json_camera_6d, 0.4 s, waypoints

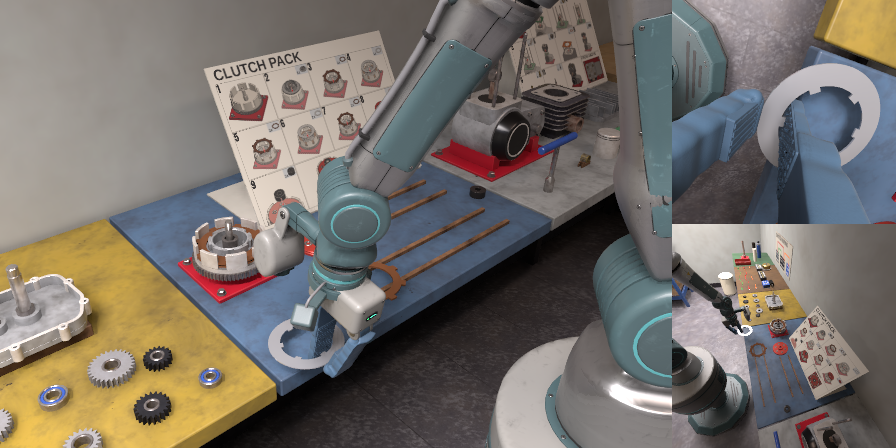R -17 167 789, -14 77 62, -67 -54 51, 18. Base. Camera 584, 1 -85 -52
{"arm": {"position": [-0.017, 0.167, 0.789], "rotation": [-0.729, 0.346, -0.591, -0.670, -0.538, 0.511], "gripper": 0.018}, "base": [0.000, 0.000, 0.000]}

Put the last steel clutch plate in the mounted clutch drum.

{"arm": {"position": [-0.084, 0.038, 0.846], "rotation": [-0.499, 0.443, -0.745, -0.862, -0.344, 0.373], "gripper": 0.010}, "base": [0.000, 0.000, 0.000]}
